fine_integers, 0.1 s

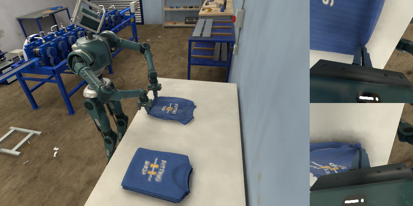R 453 -98 843, 5 27 -96, -100 1 -5, 5. L 463 103 841, 7 -9 -99, -100 1 -7, 4. Base. Camera 908 -1290 1817, -25 77 -58, 96 26 -7
45256,-9816,84331,-20498,20487,2287,455,46342,10318,84146,21983,-22253,1746,446,0,0,0

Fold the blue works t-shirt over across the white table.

45858,-10249,84324,-20503,20480,2290,0,46890,9929,84143,21989,-22242,1745,0,-610,451,-1
